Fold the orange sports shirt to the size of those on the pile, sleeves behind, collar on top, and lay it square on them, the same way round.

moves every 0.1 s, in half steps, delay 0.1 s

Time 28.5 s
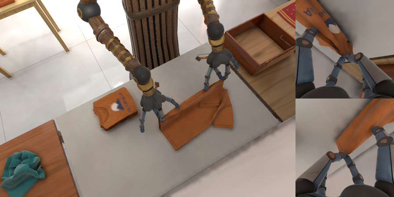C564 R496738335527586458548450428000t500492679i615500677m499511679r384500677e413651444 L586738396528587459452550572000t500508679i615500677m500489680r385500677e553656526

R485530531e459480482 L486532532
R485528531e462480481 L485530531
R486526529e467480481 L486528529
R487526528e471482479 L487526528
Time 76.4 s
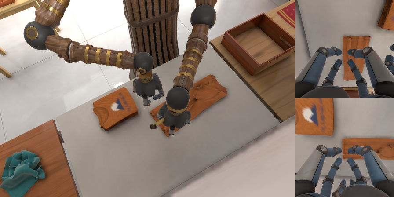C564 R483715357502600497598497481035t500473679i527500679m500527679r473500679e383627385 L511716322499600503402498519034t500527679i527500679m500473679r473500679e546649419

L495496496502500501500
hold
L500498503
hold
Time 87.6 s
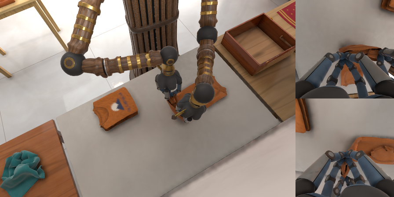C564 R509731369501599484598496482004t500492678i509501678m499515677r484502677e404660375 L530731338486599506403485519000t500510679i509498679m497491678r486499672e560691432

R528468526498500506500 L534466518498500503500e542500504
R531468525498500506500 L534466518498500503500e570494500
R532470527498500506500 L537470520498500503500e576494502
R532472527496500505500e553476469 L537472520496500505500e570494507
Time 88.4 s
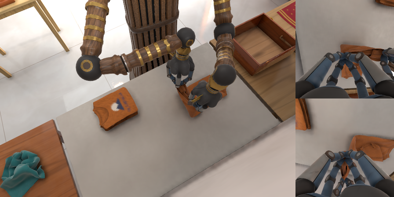C564 R522719380494598481598503482004t500492678i509501678m499515677r484502677e426652362 L544719346481598500404481520000t500510679i509498679m497491678r486499672e584692437

R537478527496500505500e570446470 L537480527500500507500e548496516
R538484526498500503500e571446475 L536484529500500507500e542500521
R536492525498500503500e569452481 L537492527498500506500e535504523
R535498526498500503500e563476492 L535500526e528508526
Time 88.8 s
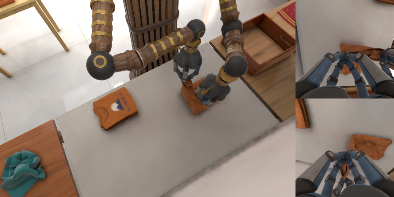C564 R530715385490597478598506481004t500492678i509501678m499515677r484502677e442639356 L552715352477597499405477521000t500510679i509498679m497491678r486499672e594692442

R535506526499500504500e556502502 L535508526499500504500e530508527
R534514525499500504500e552512507 L534514525498500503500e535504531
R534522525e551516508 L535520523498500503500e538504533
R534526525498500503500 L535524526499500504500e537504535
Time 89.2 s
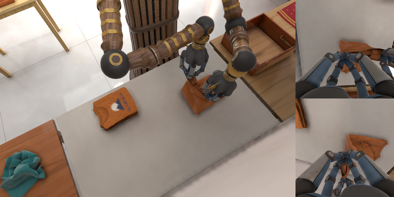C564 R538717390487596477598509481004t500492678i509501678m499515677r484502677e456638355 L560717357474597497405476521000t500510679i509498679m497491678r486499672e601694449

R534528525 L535528526499500504500e534504538
R537530527496500502500 L537530527498500503500e535504541
R539536529 L539536529498500503500e539502544
R540540530498498503500 L541540528498500503500e545496546
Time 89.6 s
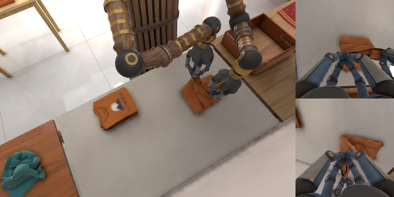C564 R546724396485596475598511481004t500492678i509501678m499515677r484502677e468642358 L568724362471596495406473521000t500510679i509498679m497491678r486499672e609696459

R540546530 L543544529499500504500e538498546
R540548530499500502500 L542548531e518510546
R537546527496500502500 L537546530498500503500e499518544
R534542528 L535542526
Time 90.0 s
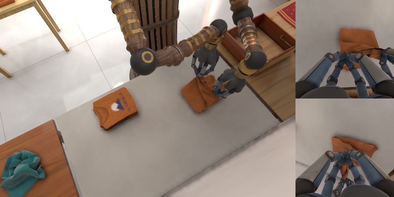C564 R555735402482595474597513481004t500492678i509501678m499515676r484502677e481648364 L578735369469595494407471522000t500510679i509498679m497491678r486499672e615697470

R532538527497500500500 L534538525499500502500
R530534523 L530534523
R529530521500500500500 L529532521499500502500
R527528520 L527530520
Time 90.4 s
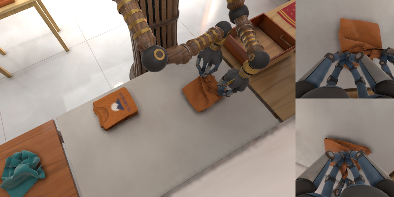C564 R563743407480594472597515480004t500492678i509501678m499515676r484502677e491653370 L585743374467594492407469522000t500510679i509498678m497491678r486499672e613702480

R524528521500498500500 L524526521
R521524518 L523522520500500500500
R520520517498500499500 L520520517e504502515
R519518514497500500500 L516518515500500500500
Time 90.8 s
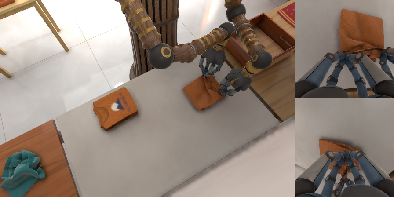C564 R569750411479594472597516481004t500492678i509501678m498515676r484502677e498657376 L591749378466594492408468522000t500510679i509498678m497491678r486499672e611704485

R516516512e525502516 L516516512
R512514511 L512514511500500500500
R508510509 L510510510
R507506508 L508506509500500500500
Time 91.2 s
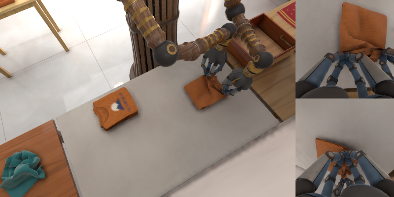C564 R572753413479593471597516481004t500492678i509501678m498515676r484502677e503658380 L595753380465593491408468523000t500510679i509498678m497491678r486499672e611705489

R504504505 L505504506
R502502504
L499500502500500500500
R499500502500500500500
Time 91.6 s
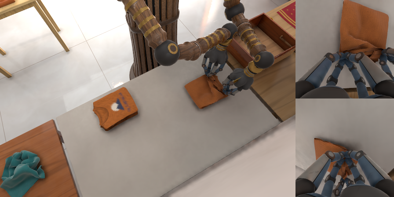C564 R574754414479593471597516481004t500492678i509501678m498515676r484502677e504659381 L596754381465593491408468523000t500510679i509498678m497491678r486499672e610705490

L499498502
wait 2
R497498500
R496498499 L496498499
R494498498
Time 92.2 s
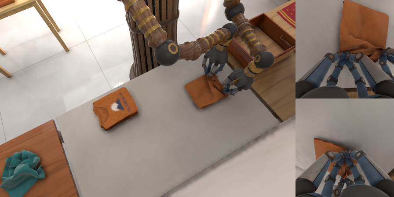C564 R574755414479593471597516481004t500492678i509501678m498515676r484502677e505659381 L596754381465593491408468523000t500510679i509498678m497491678r486499672e610705490

hold
L496498502
hold
hold
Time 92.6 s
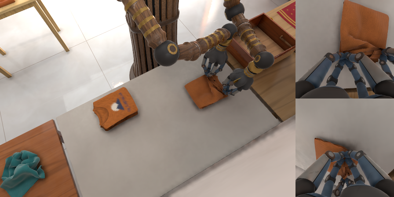C564 R573755414479593471597516481004t500492678i509501678m498515676r484502677e504659381 L596754381465593491408468523000t500510679i509498678m497491678r486499672e610705490

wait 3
R500498503 L499498502
R502498504 L502498504
R504498505 L505498506
R507498508 L507498508
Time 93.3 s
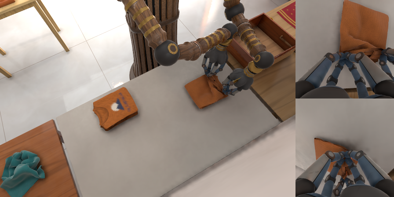C564 R574754414479593471597516481004t500492678i509501678m498515676r484502677e505659381 L596754381465593491408468523000t500510679i509498678m497491678r486499672e610706490

R508500509 L507498508
R507500508 L507498508
R504498505 L505498506
R502498504 L502498504
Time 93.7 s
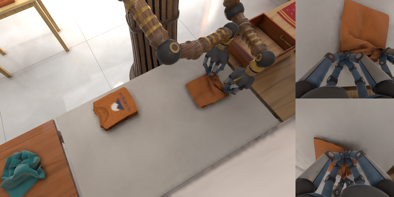C564 R576755415479593471597516481004t500492678i509501678m498515676r484502677e506659383 L598754383465593491408468523000t500510679i509498678m497491678r486499672e610706491

R500498503
L499500502
hold
hold
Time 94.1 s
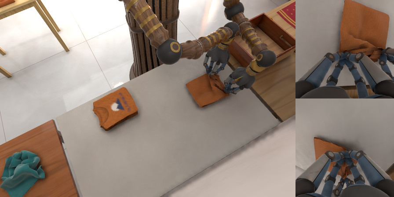C564 R576755416479593471597516481004t500492678i509501678m498515676r484502677e507659383 L599754383465593491408468523000t500510679i509498678m497491678r486499672e610706491

Rt500521485i470499477m502473481r529498480 Lt500476484i469502476r516501490
Rt500512491i480499485m502482488r520498487 Lt500485489i479502484m503520485r510501495
Rt500491500i501499495m502498497r503498496 Lt500507499i502502496m503498496r497501502
Rt500487501i516499501m501510502r490498501 Lt500513500i519502501m503482501r488501506
Rt500483501i518500502m501513503r487499502 Lt500518500i519501501m503480502r486501507
Rt500485501i518501503m500514504r485499504 Lr488500506
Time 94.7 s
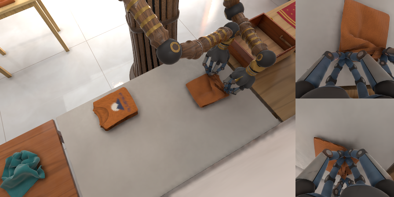C564 R576755416479593471597516481011t500485678i513499676m500516675r484500676e507659383 L599755383465593491408468523007t500515678i512500676m498488675r483500674e610706491

Rt500492500i508501501m500507502r493500502 Lt500506500i507500501m501493501r495500502
Rt500498500i502501500m500502500r499500500 Li502500501m500498501
Ri499500500m500499500r501500500
Lt500499500
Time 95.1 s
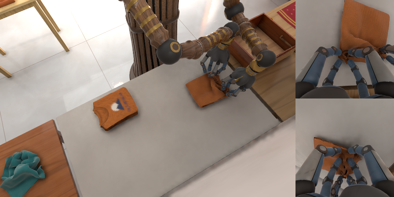C564 R576755416479593471597516481036t500472679i528500679m500528679r472500679e507659383 L599755383465593491408468523036t500528679i528500679m500472679r473500679e610706491

Ri499500500
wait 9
L499496502
R499494502 L499494502
R500490503 L500490503
R500484503 L500482503
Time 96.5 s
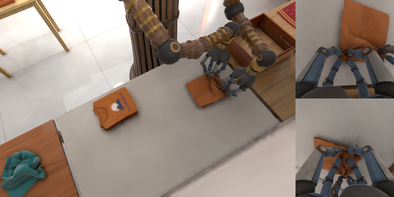C564 R577754416479593471597516481035t500472679i527500679m500527679r472500679e507659383 L599754383465593491408468523035t500527679i528500679m500472679r473500679e610706491

R500478503501500498500 L502474504501500498500e516490495
R500472503502500497500 L500470503502500497500e520486493
R500470503502500497500 L500468503502500497500
R499470502502500497500e495484486 L496470502504500495500
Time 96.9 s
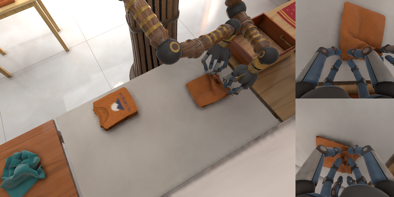C564 R577749416480594472597515481035t500472679i527500679m500527679r472500679e507657382 L600748383467594492408469522035t500527679i528500679m500472679r473500679e612704491

R494472501504500495500 L491472498503500492500
R484472495505500494500 L482474491503500492500
R474474488508502493500 L470474483504500491500
R462476481509502492500 L456476475506500489500e522476457
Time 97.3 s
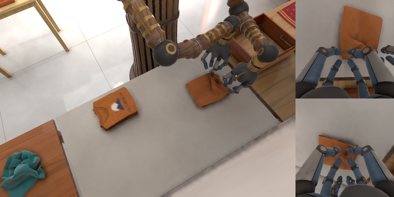C564 R576743416484596475598511481035t500472679i527500679m500527679r472500679e503655378 L598743382472596495406473521035t500527679i528500679m500472679r473500679e615703488

R452478477509500492500 L448478469504500488500e537464450
R445480474509500492500 L443480465503500490500e527466443
R442484474509502492500 L441484466504500491500e508476439
R445490474508502493500 L443490470504500491500e495482439
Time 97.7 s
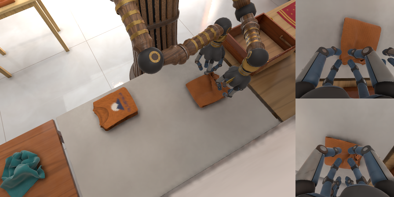C564 R565739411491598482598505481035t500472679i527500679m500527679r472500679e487654369 L587738375480598498404481520035t500527679i528500679m500472679r473500679e620696477

R451496476509502494500 L449496472503502490500e491484446
R455498477509504494500 L449498475500504490500e490484450
R454498478506506495500 L451496476499504492500
R457498478506506495500 L454498475500504493500
